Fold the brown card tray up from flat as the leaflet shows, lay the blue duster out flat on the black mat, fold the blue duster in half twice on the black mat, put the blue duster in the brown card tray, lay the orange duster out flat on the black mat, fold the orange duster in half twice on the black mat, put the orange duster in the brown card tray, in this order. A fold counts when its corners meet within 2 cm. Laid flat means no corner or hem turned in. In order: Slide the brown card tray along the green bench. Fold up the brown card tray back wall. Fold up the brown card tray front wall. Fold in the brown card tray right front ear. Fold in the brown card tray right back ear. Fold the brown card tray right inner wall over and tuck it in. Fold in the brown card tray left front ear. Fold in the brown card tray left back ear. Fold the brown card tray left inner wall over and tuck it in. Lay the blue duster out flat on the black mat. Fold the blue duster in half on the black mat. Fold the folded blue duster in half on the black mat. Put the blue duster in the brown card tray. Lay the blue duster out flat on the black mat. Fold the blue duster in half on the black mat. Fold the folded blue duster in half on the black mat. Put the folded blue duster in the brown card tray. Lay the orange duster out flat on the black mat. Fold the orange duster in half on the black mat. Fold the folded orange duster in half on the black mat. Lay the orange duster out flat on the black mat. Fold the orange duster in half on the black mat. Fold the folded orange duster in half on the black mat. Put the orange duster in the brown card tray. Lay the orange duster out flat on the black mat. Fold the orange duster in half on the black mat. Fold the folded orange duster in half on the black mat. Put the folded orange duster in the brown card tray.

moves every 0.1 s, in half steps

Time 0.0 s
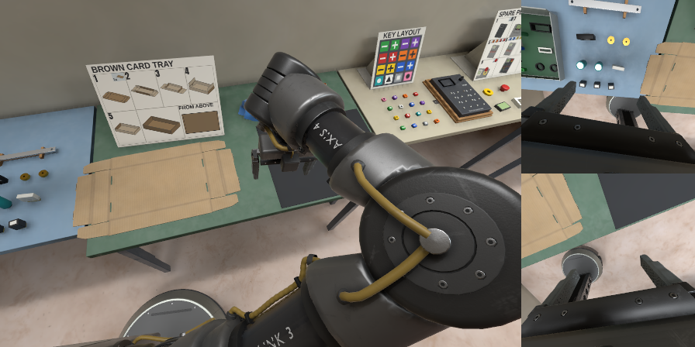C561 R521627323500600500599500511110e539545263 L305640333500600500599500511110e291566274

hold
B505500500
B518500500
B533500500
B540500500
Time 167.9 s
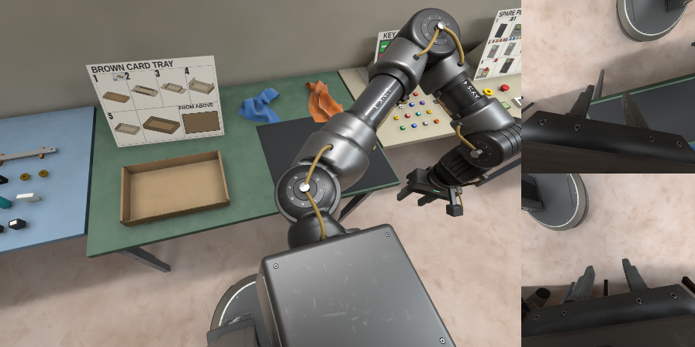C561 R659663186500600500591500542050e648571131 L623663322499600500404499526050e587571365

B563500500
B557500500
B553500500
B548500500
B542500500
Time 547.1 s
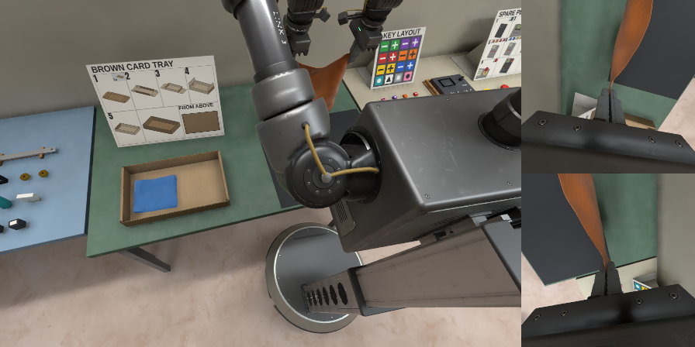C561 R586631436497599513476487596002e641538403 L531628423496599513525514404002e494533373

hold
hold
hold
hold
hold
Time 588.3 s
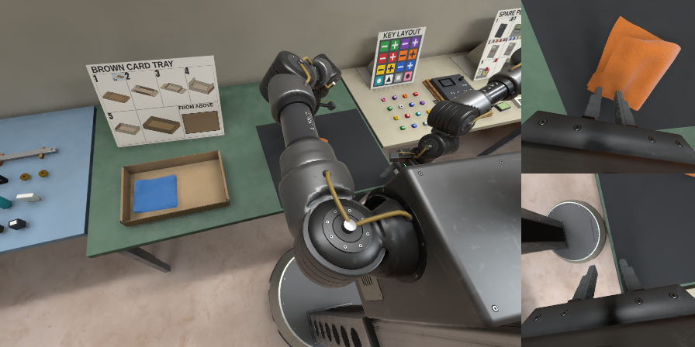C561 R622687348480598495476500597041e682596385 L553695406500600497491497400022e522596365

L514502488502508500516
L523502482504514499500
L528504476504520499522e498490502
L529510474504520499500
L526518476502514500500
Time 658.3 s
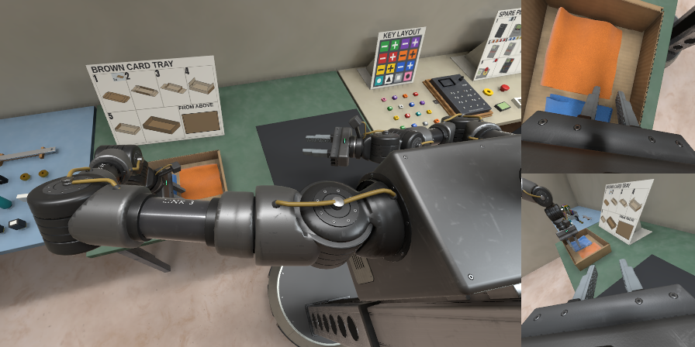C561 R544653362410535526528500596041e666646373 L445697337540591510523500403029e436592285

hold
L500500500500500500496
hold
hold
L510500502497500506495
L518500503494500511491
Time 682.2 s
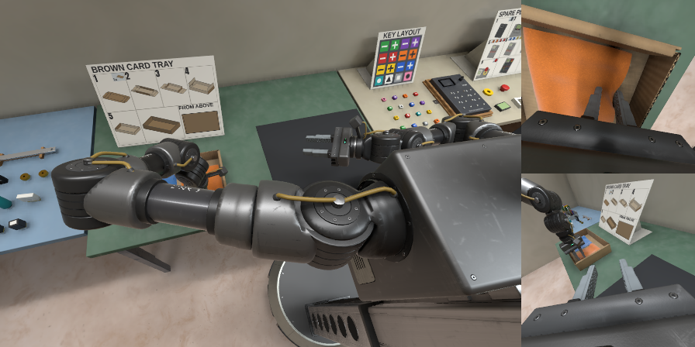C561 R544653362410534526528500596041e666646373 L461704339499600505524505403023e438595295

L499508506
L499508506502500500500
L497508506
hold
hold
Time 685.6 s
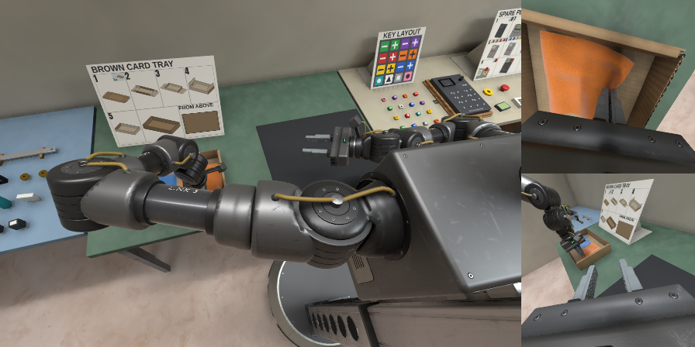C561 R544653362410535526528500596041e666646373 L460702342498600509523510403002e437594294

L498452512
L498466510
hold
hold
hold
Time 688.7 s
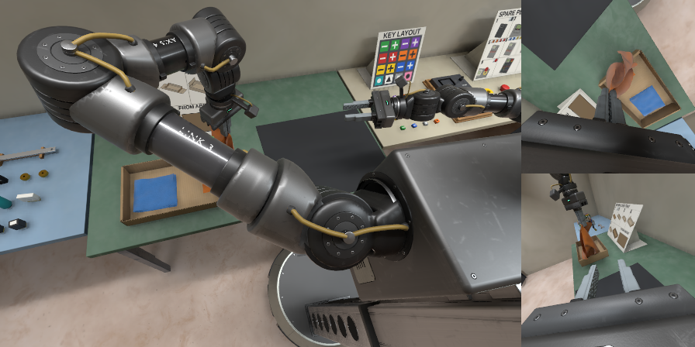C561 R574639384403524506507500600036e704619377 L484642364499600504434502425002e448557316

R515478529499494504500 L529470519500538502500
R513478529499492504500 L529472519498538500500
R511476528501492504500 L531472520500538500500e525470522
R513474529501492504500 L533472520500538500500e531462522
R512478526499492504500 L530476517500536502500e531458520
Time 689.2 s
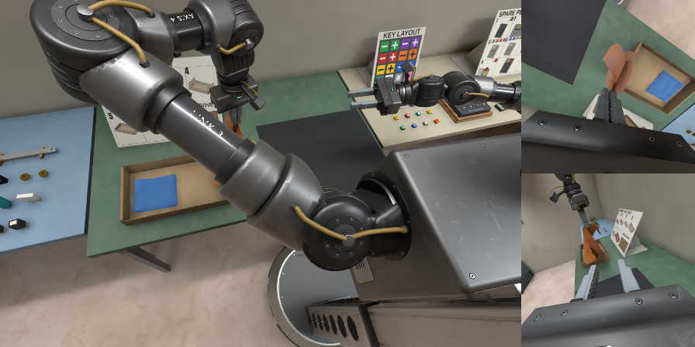C561 R578633392402520499499500600036e707614377 L492634369499600503412501453002e454550322

R509484518 L520484512500524502500
L509492506500510500500
L500500500
hold
R498500500
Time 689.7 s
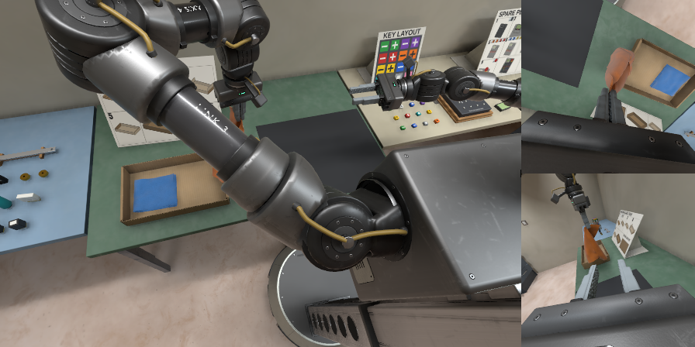C561 R578632394402519498498500600036e707612377 L494633370499600503408501460002e456546324

hold
hold
hold
R500500500
hold
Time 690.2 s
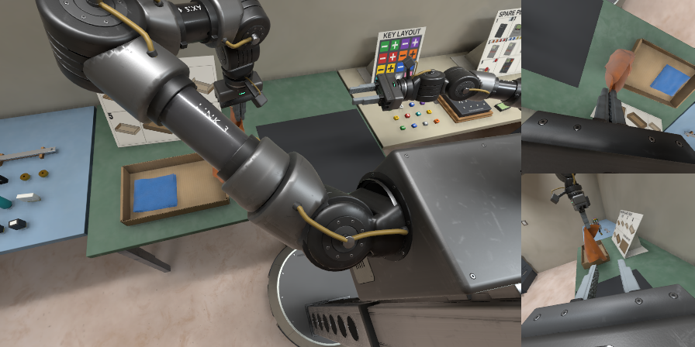C561 R578632394402519498498500600036e707612377 L494633370499600503408501460002e456546324

hold
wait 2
R504492511502498502503 L513490506500514500500
R508482522502494502500 L526480515500530502500
R510480524500494502500 L533476518500538502500
R507484519500494502500 L535478518500538502500
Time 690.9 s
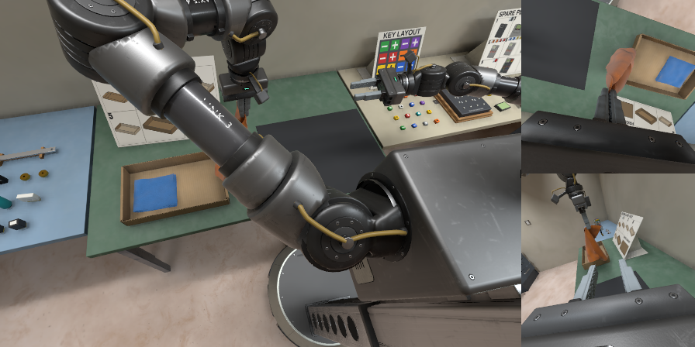C561 R579630397402518496495500600039e707610378 L497631372499600503404500472002e459544326

R503492509500496502496 L533480518500538500500
R500496502 L533480518500538500500e531476520
L533480518500538500500
L535482518500538502500
L535482518500538502500
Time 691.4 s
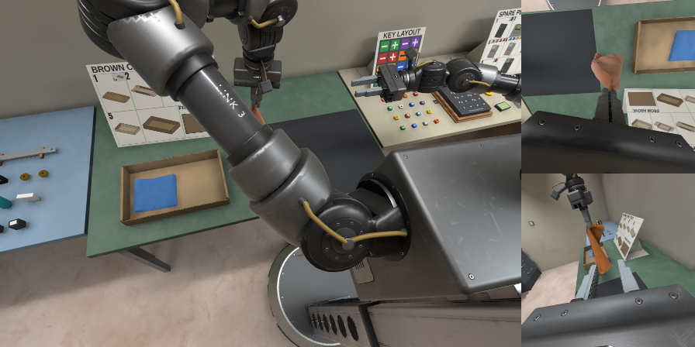C561 R580628398402517493493500600035e707610378 L507625377499600503400499508002e467539331

L535486518500538500500
L533488518500538500500
L534488516500538500500
L536488516500538502500
L540490517500538502500
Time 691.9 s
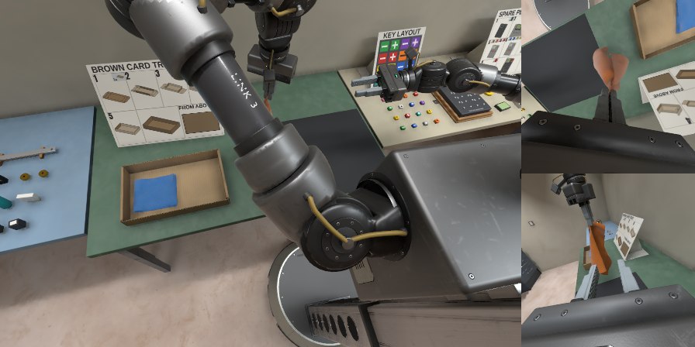C561 R580628398402517493493500600035e707610378 L515622381499600503408498539002e474536337

L540492517500538502500
L538494517500538500500
L538494517500538500500e535486518
L538494517500538500500
R500500500 L540496517500538502500
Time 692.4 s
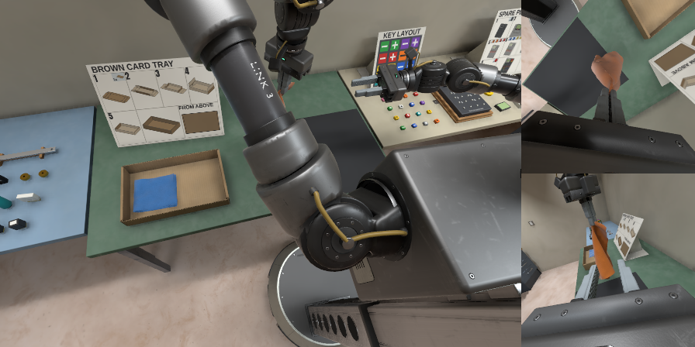C561 R580628398402517493493500600035e707610378 L524621385499600503424497564002e483533342

L542496517500538500500
L540496517500538500500
L538496517500538500500
L538498517500538502500
L540498517500538502500
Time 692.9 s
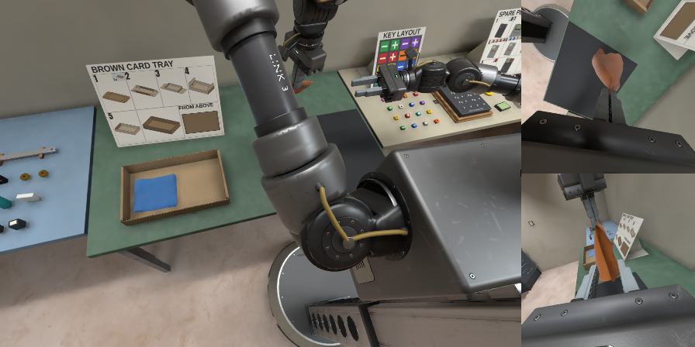C561 R580628398402517493493500600035e707610378 L535620390499600503451497587002e491531347

L542498517502538502500
L540496517500538500500
L532496514500532500500
L523498508500522500500
L511500504500512500500
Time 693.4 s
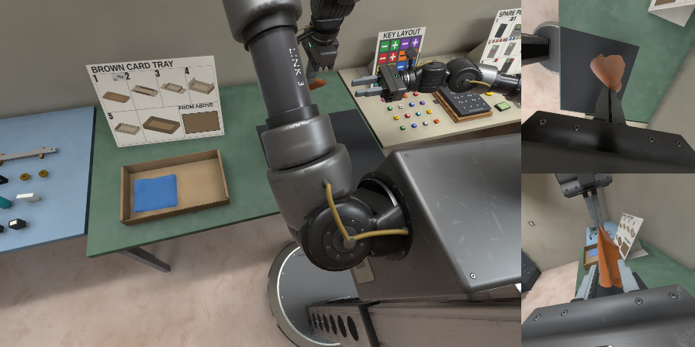C561 R580628398402517493493500600035e707610378 L543619393499600503478497597002e500530350

hold
L500500500
hold
hold
hold
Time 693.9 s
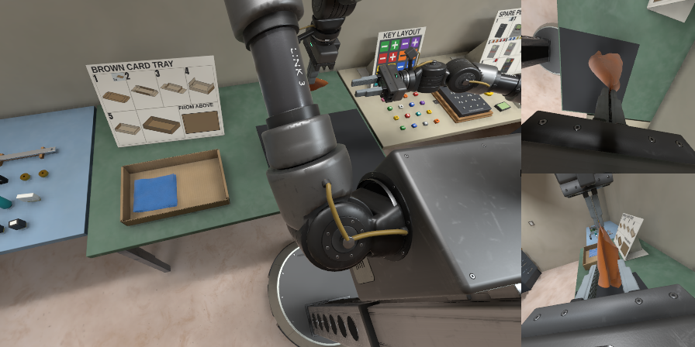C561 R580628398402517493493500600035e707610378 L544619394499600503480497598002e500530350

hold
R498498498
hold
hold
R500500500
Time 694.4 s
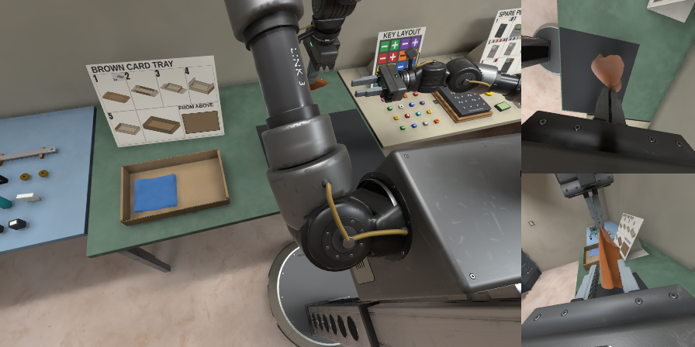C561 R580628398402517493493500600035e707610378 L544619394499600503480497598002e500530350

hold
hold
hold
hold
hold
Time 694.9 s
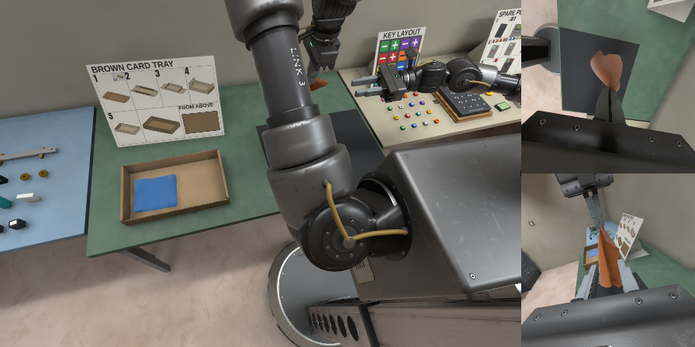C561 R580628398402517493493500600035e707610378 L544619394499600503480497598002e500530350

hold
hold
hold
hold
hold
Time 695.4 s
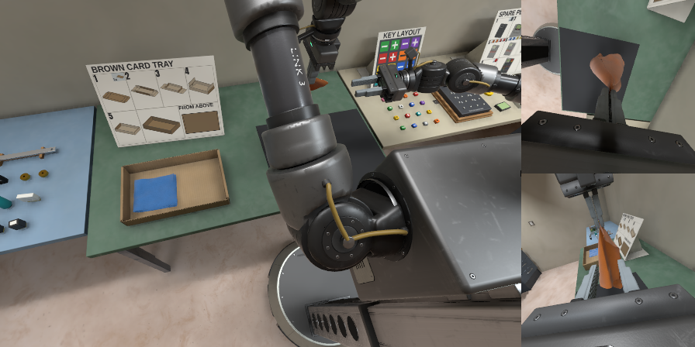C561 R580628398402517493493500600035e707610378 L544619394499600503480497598002e500530350

hold
hold
hold
hold
hold
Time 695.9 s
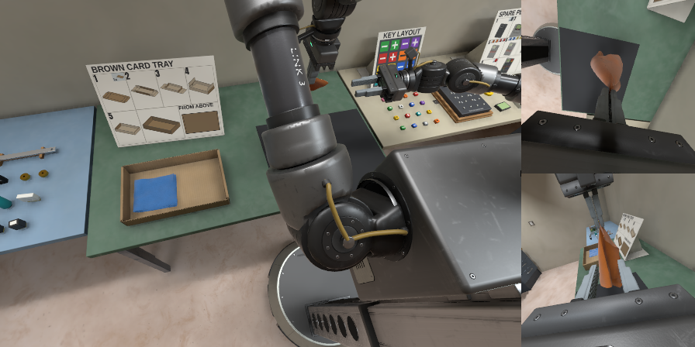C561 R580628398402517493493500600035e707610378 L544619394499600503480497598002e500530350

R490496498500500500503
R480490499500500500497
R464482498
R454476496500502500495
R448474495
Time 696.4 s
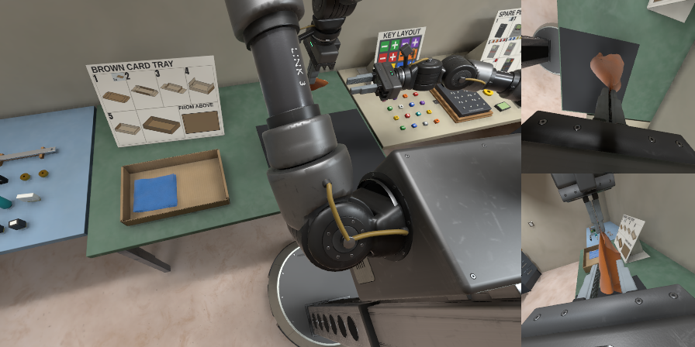C561 R574625398402517494494500600030e702610381 L544619394499600503480497598002e500530350

R448476495500500500500
R448482495e455492523
R446488495
R446496497
R446504497500500500503
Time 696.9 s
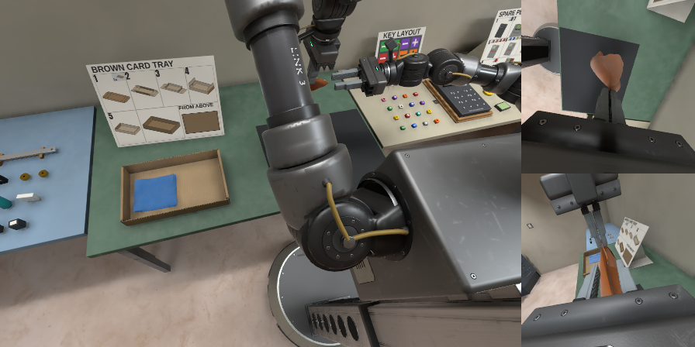C561 R561621397402517494493500600030e691609387 L544619394499600503480497598002e500530350

R456506496
R468506499
R484502499500502500495
hold
hold
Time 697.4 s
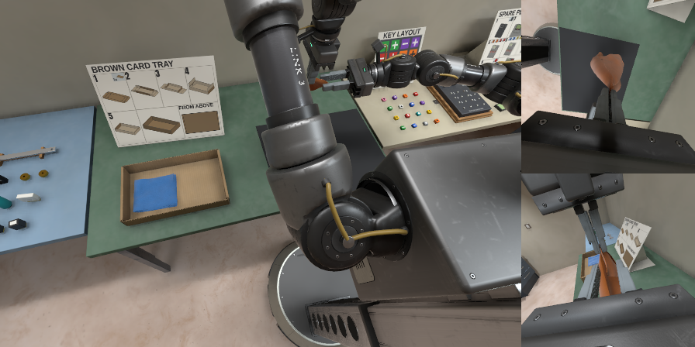C561 R553623396402517494494500600029e684611388 L544619394499600503480497598002e500530350

R500500500500500500484
R500500500
hold
hold
R500500500500500500487
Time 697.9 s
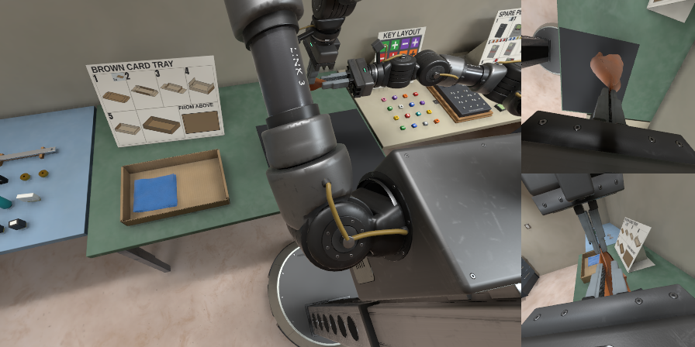C561 R553623396402517494494500600013e684611388 L544619394499600503480497598002e500530350

hold
R500500500
hold
hold
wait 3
R500494502 L500494498500500500514
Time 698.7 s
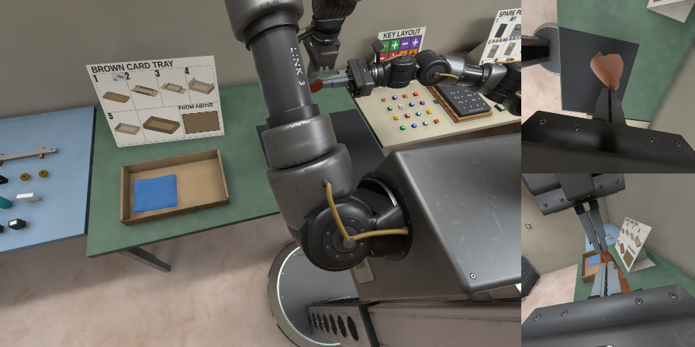C561 R553623396402517494494500600002e684611388 L544619394499600503479497598002e500530350

R500488500 L498486498500500500524
R500480500 L494478497
R502478498 L487474496500502502525
R500484498 L473478491495502503500
R500492498 L459486489491500505500e494486485
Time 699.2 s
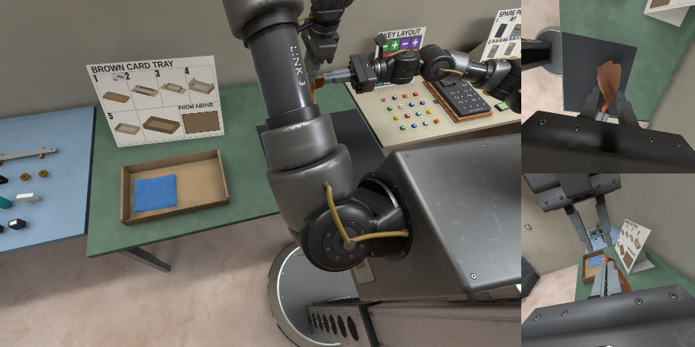C561 R554619396402517494494500600002e684609389 L541615393498600503480497598030e499528348

R502496500500500498500e501484504 L447494487493492505500
R504496501501502494500 L445496489498484502500
R506494503502504488500 L445496487500470500500
R508492503501504484500 L447496487500456500500
R513488504501506480500 L453496488498448502500
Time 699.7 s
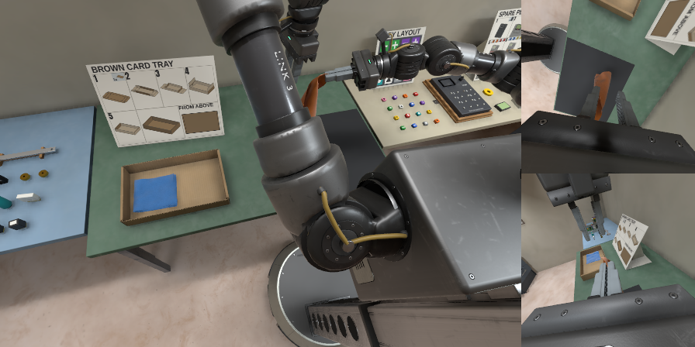C561 R555618397403524496496500600002e685603390 L528613390497600499462500593030e492527343

R519486507500508478500 L461496489498444500500
R521484508500508474500 L467496492500444500500
R521484510501508470500 L471496493500446500500
R519482507512506468500 L475498494500446502500
R521482508520500465500 L477498492500446500500
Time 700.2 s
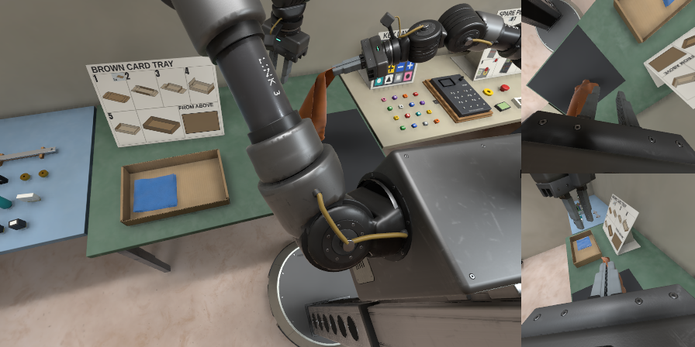C561 R560613399412548504502495600002e684586392 L519613388498600497421500561030e485530341

R525480510529492462500 L481498495500446500500e490496490
R527478511535486461500 L485498495500446500500e498486486
R527478511537482462500 L490500496500446502500
R527478511535478459500 L495504495500446500500
R527478511533472459500 L496506497500446500500
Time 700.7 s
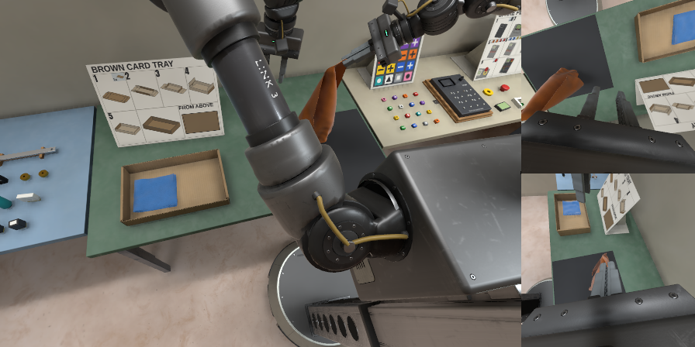C561 R567608402431572510482469593002e677563391 L517613387500600496402500518030e483529339

R525478510531468459500 L498510500500446500500
R524480512531464461500e459416477 L502512498500446500500
R523480510529462462500 L506514499500446500500
R525480510528456466500 L511516498500446500500e497510508
R521482510524456470500 L512516500500450500500
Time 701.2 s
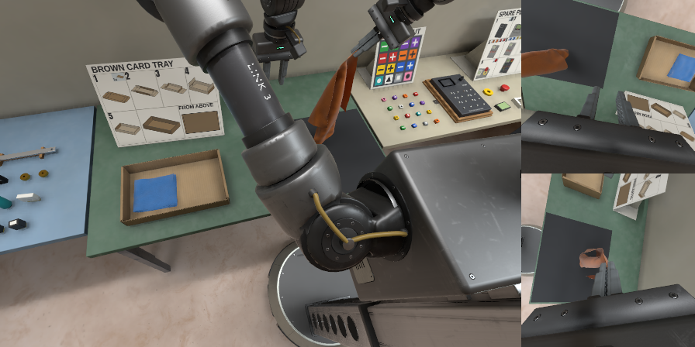C561 R573603404453587511442459571002e667544386 L518616386501600496404500472030e480533340

R515490507516470480500 L508510499500468500500
L504504501500486500500
hold
hold
hold
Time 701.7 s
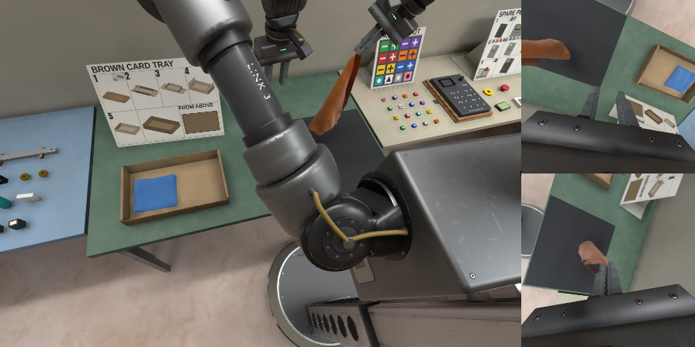C561 R574602405457590511434460563002e665540384 L518617387501600497407500462030e480534341

hold
hold
hold
hold
hold
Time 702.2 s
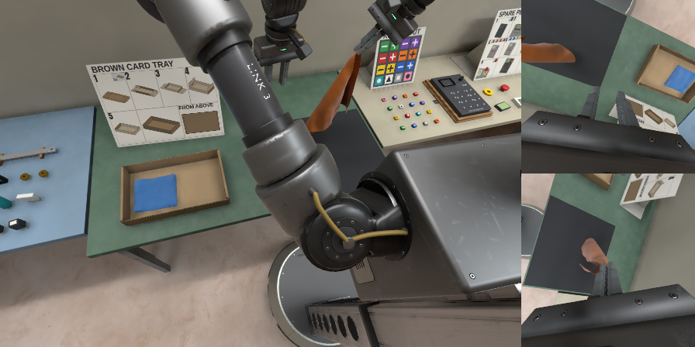C561 R574602405457589511434460564002e665540384 L518617387501600497407500462030e480534341

R508494503510478492500 L508508499500480500500
R513488506517456483500 L514516500500458500500
R513486506523444482500 L518522499498446500500
R511490506525440484500 L520522501494444497500e504514513
R510492504524440488500 L524522502491446490500
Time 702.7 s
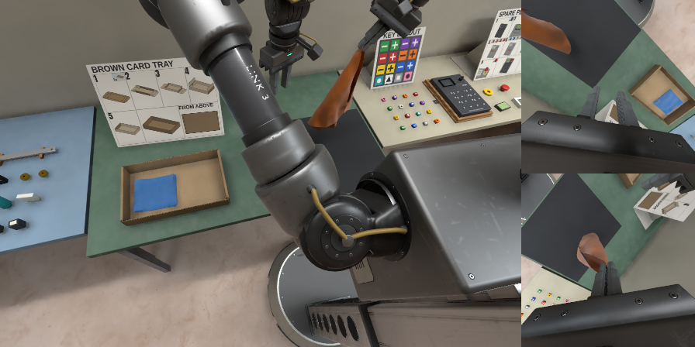C561 R576600406464593511411462526002e662535381 L522621387504600495427500431030e480537343

R510494504524438490500 L526522502488446486500
R506496501526436492500 L528524501485446479500
R500498500526434492500e502482488 L526526502484446475500
R498500500526434492500 L528526503485444469500
R498500500526436492500 L528526501486446463500
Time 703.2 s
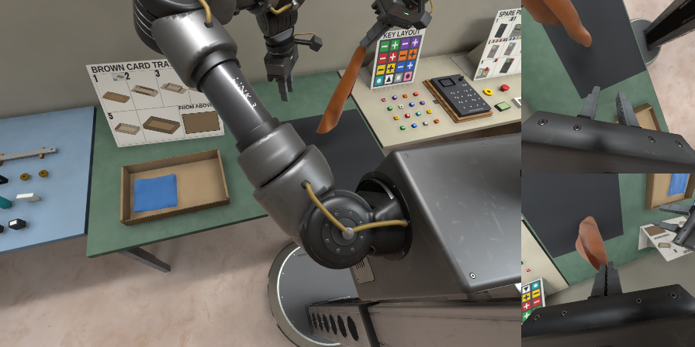C561 R577600407464593511409468473002e662531379 L529627387525596490462500408030e474548345

R500500498525436494500 L530526501489446459500e430574470
R502498498525436494500 L532526503493446456500
R502498500523438494500 L534524504498446455500
R500500500524438492500e494482489 L534522504502446454500
R498500500524440492500 L532522503506446454500
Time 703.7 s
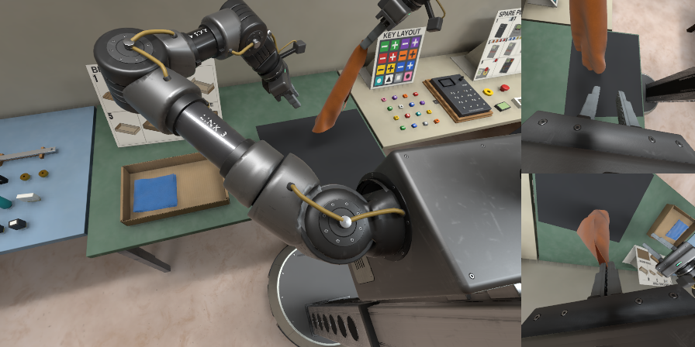C561 R577600407464593511440486421002e662528376 L537634388562578508512500401030e456568335

R498498498523442494500 L532522501510446455500
R502500498521442494500 L534520502514446456500
R504500501521444494500 L536516504517446458500
R502498500521446494500 L535514506520446465500
R500498500521446496500 L534514506520448469500e489572470
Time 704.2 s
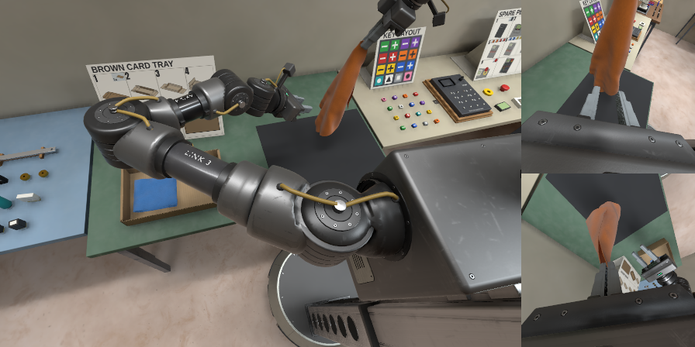C561 R577599407464593511479503402002e661525374 L545638389572554543551500414030e446590321

R500500500519448495500 L532512503519466473500
R500500500519452495500 L530510503516486478500
R502502500517456495500 L528510505513496486500
R500500500515462494500 L523506506510500490500
R500500500511472496500 L520504503
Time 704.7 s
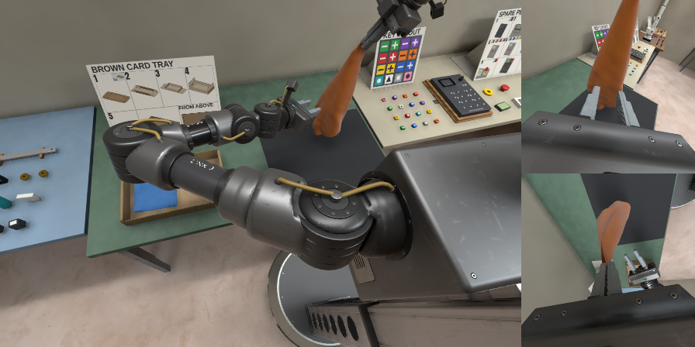C561 R577600407464593511522519404002e660522373 L552641391572535560564500423030e447602320

R500498500509482497500 L514502502
R500498500504490499500
hold
hold
hold
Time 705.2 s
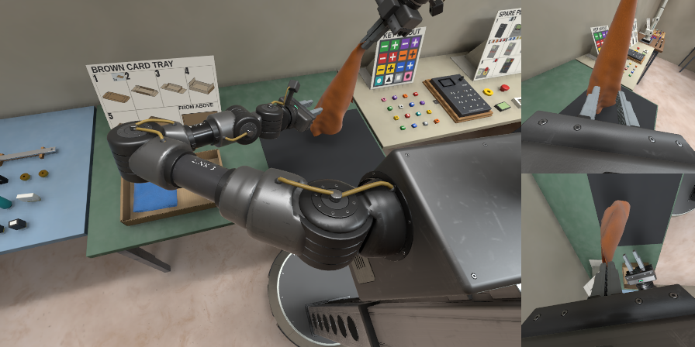C561 R577599407464593511528522406002e660522372 L553641391572535560564500423030e448603321

hold
hold
hold
hold
hold
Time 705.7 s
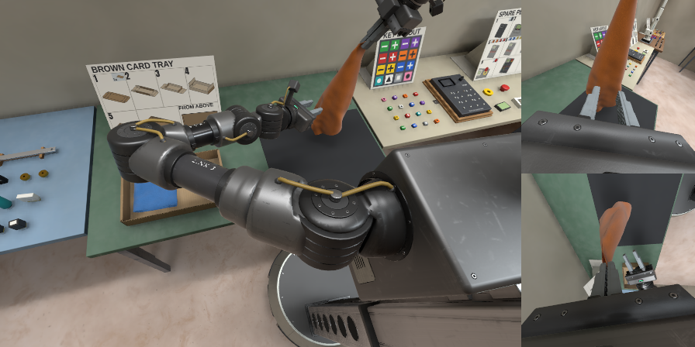C561 R577599407464593511528522406002e660522372 L553641391572535560564500423030e448603321

hold
hold
hold
hold
hold
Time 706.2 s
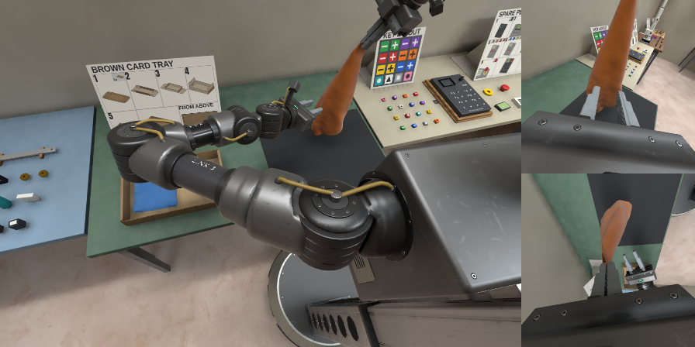C561 R577599407464593511528522406002e660522372 L553641391572535560564500423030e448603321

hold
hold
hold
hold
hold
